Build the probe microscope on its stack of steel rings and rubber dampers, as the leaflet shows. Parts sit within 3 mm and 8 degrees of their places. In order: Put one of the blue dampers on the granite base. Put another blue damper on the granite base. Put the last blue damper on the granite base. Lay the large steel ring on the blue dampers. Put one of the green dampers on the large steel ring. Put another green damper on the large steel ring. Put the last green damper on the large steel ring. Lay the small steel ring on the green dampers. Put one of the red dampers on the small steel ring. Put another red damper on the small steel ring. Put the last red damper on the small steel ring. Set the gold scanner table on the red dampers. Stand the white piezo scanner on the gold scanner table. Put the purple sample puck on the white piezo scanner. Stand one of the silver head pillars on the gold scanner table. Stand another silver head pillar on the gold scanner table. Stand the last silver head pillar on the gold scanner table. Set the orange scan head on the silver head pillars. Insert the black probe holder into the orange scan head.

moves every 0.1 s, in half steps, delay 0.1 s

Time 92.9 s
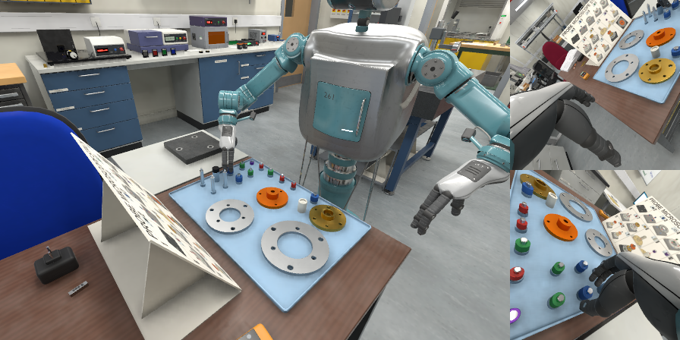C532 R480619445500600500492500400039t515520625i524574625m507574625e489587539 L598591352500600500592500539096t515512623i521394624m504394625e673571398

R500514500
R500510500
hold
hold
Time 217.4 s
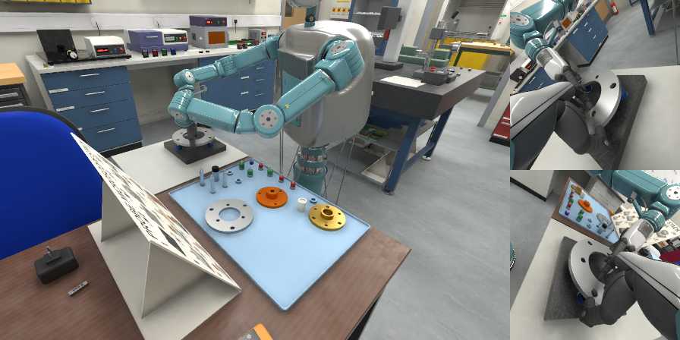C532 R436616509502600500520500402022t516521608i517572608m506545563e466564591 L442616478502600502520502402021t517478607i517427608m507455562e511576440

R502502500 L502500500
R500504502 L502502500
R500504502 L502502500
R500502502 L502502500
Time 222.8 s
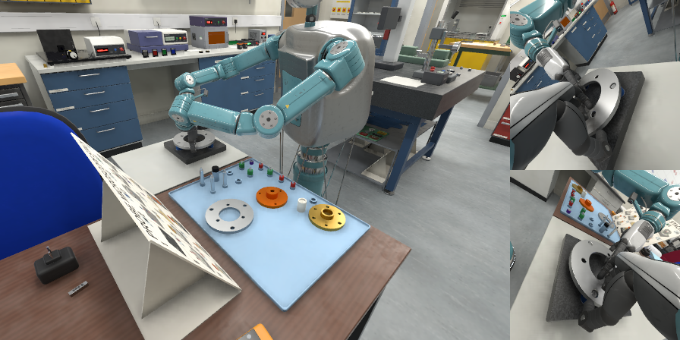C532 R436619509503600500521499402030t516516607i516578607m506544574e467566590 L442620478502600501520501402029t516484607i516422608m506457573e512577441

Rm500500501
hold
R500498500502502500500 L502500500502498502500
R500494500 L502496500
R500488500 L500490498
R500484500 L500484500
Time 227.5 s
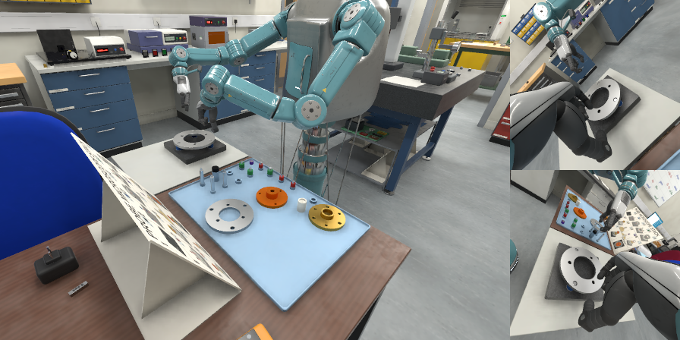C532 R429596520501600501520500402030t516516607i516578607m506544574e477547584 L461595465500600502562501421030t516484607i516422608m506457574e539565434

R487508518 L532508483500472500500
R487508518 L534508483500472498500
R487508518 L534508483500472498500
R485508520500500502500 L534510485500472500500
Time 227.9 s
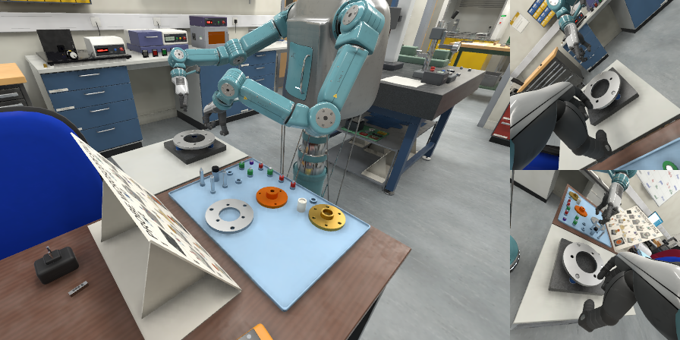C532 R426598524501600501520500402030t516516607i516578607m506544574e477547584 L468596461500600501577500436030t516484607i516422608m506457574e549570432

R487508520 L534510487498472500500
R487508520 L532510487498474500500
R487510518 L530512487500474500500
R488510516 L530514487500474500500
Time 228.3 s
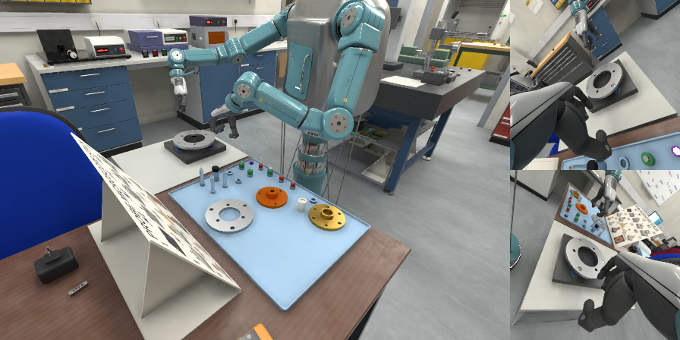C532 R423600529501600501520501402030t516516607i516578607m506544574e476546584 L474598459500600501588501453030t516484607i516422608m506457574e560573432

R490508516 L533512489498474500500
R489506518 L533510489498476498500
R489506518500500502500 L531510489500478498500
R488508516 L527510490500478500500
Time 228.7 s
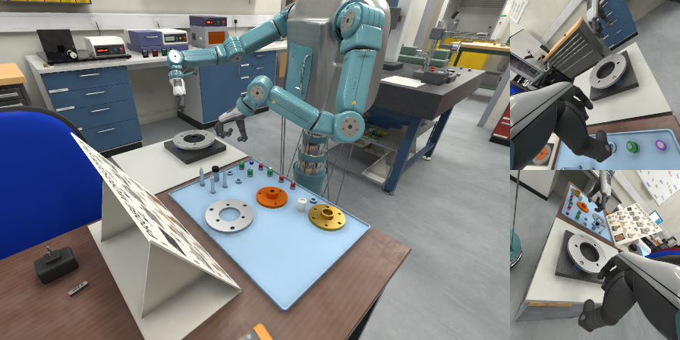C532 R421601532501600501520500402030t516516607i516578607m506544574e476544583 L481601456500600500595500470030t516484607i516422608m506457574e569576433

R490508514 L525510492498478500500
R492506511 L523508494498482500500
R492506511 L522508497500486500500
R492506511 L520508497500490500500
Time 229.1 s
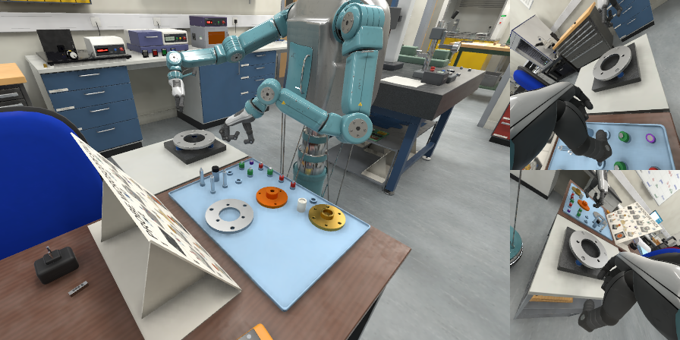C532 R419603535500600501520501402030t516516607i516578607m506544574e475543583 L486603454500600500599500484030t516484607i516422608m506457574e576578436

R491506509 L518506495
R493504507 L516504496
R496502503
hold
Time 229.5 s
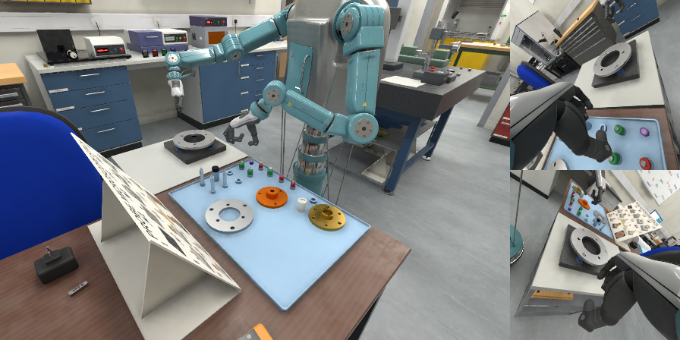C532 R417604537500600501520501402030t516516607i516578607m506544574e474541581 L490604454500600500599500487030t516484607i516422608m506457574e581578436

hold
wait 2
R498500502
R498502502
hold
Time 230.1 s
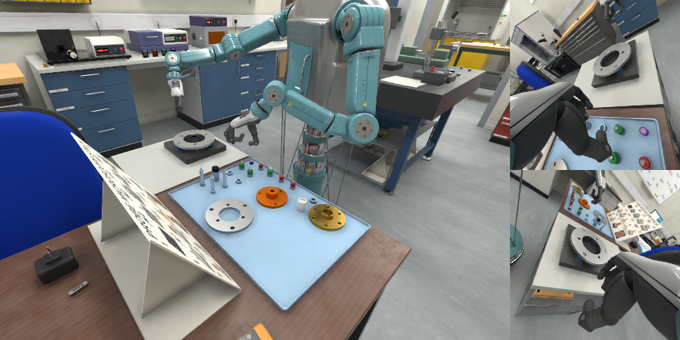C532 R417604537500600501520501402030t516516607i516578607m506544574e474541580 L490604454500600500599500487030t516484607i516422608m506457574e581578436

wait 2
Li500499501m500500501
Lt501503507i500494509m500499509
Lt502512514i502484516m499489532
Lt500522516i506474514m499460548
Lt497524509i504481507m500447541
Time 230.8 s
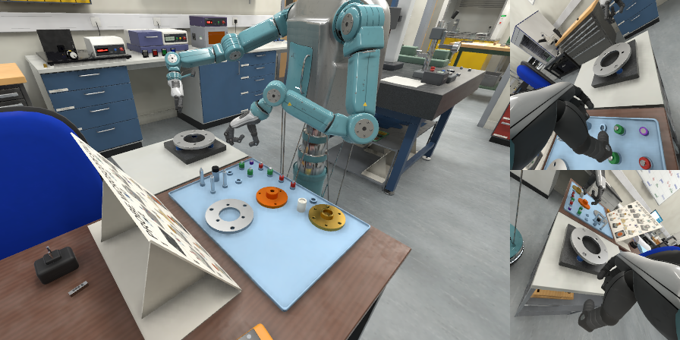C532 R417604537500600501520501402030t516516607i516578607m506544574e474541580 L490604454500600500599500487037t517488614i516415617m506456585e581578436

Lt498517503i505493502m502450521
Lt499507499i504498499m502470503
Lt500503499m501485499
Lt500501500
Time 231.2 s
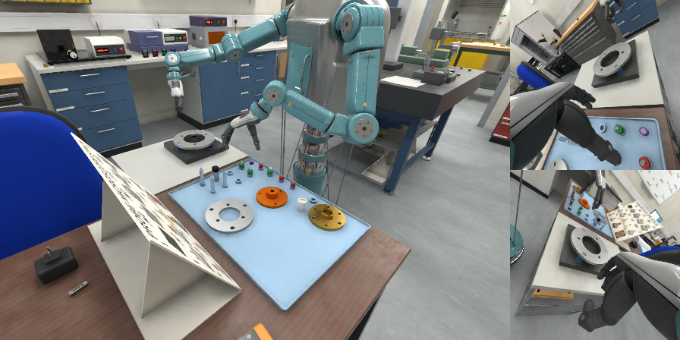C532 R417604537500600501520501402030t516516607i516578607m506544574e474541580 L490604454500600500599500487096t515511623i522396625m506400626e581578436

hold
Li500496499
hold
hold
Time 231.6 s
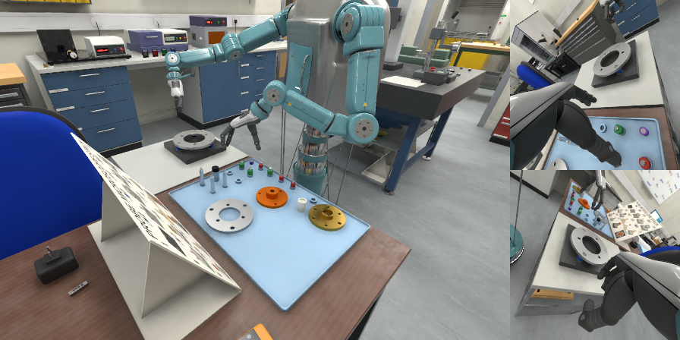C532 R417604537500600501520501402030t516516607i516578607m506544574e474541580 L490604454500600500599500487096t515512623i524397625m506394625e581578436

hold
L500508502t500490501i500506500m500506500
L500516502t500484501i500511500m500511500
L502522502t500485501i500512500m500512500
L502526502t500487500i500512500m500512500
